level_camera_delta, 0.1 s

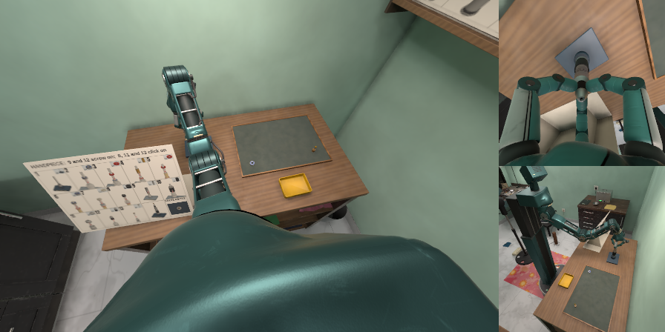R -251 510 516, 0 100 0, 62 0 -78, 16, tips 0 -17 137, 14 8 137, -14 8 137. Base. Camera 1494, 0 86 52, 100 0 0

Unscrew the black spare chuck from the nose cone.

R501500499500497500485t500502498i496498498m504498497 B500500500
